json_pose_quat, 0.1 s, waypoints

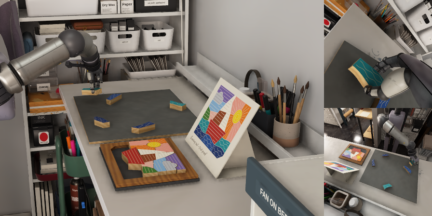R 439 280 60, 0 0 -100, 40 91 0, 33, tips 12 16 104, 20 62 106, 5 62 105, -8 35 48. Base. Camera 139 -1770 675, 26 91 -32, 96 -27 0
{"arm": {"position": [0.439, 0.280, 0.060], "rotation": [0.002, 0.207, 0.978, 0.000], "gripper": 0.033, "thumb": [0.012, 0.016, 0.104], "index": [0.020, 0.062, 0.106], "middle": [0.005, 0.062, 0.105], "ring": [-0.008, 0.035, 0.048]}, "base": [0.000, 0.000, 0.000]}

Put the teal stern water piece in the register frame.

{"arm": {"position": [0.454, 0.250, 0.072], "rotation": [0.006, 0.294, 0.956, 0.002], "gripper": 0.019, "thumb": [0.013, 0.027, 0.103], "index": [0.020, 0.056, 0.105], "middle": [0.005, 0.057, 0.104]}}
